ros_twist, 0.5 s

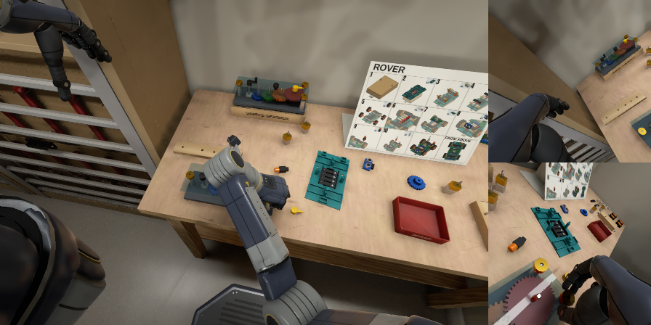R 404 8 84, 0 0 -100, 34 -94 0, 22, tips 15 29 124, 24 66 125, 6 66 125, -10 41 66, -22 39 59. L 406 374 434, 0 0 -100, -100 0 0, 96, tips 15 12 123, 21 -106 124, 4 -106 125, -13 -107 122, -28 -104 102. Base. Head 12 55. Camera 103 18 684, 56 12 -82, 21 -98 0

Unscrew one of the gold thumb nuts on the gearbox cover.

right_twist: {linear: {x: 0.000, y: 0.000, z: 0.000}, angular: {x: 0.00, y: 0.00, z: 0.00}}
right_gripper: {position: 0.002}
right_thumb: {thumb_x: 0.004, thumb_y: 0.038, thumb_z: -0.014}
right_index: {index_x: -0.002, index_y: -0.016, index_z: -0.006}
right_middle: {middle_x: 0.000, middle_y: -0.014, middle_z: -0.008}
right_ring: {ring_x: 0.000, ring_y: 0.000, ring_z: -0.008}
right_little: {little_x: 0.002, little_y: 0.002, little_z: -0.007}
left_twist: {linear: {x: 0.000, y: 0.000, z: 0.000}, angular: {x: 0.00, y: 0.00, z: 0.00}}
left_gripper: {position: 0.096}
left_thumb: {thumb_x: 0.000, thumb_y: 0.000, thumb_z: 0.000}
left_index: {index_x: 0.000, index_y: 0.000, index_z: 0.000}
left_middle: {middle_x: 0.000, middle_y: 0.000, middle_z: 0.000}
left_ring: {ring_x: 0.000, ring_y: 0.000, ring_z: 0.000}
left_little: {little_x: 0.000, little_y: 0.000, little_z: 0.000}
cmd_vel: {linear: {x: 0.000, y: 0.000}, angular: {z: 0.000}}
head: {pan: 0.00, tilt: 0.00}
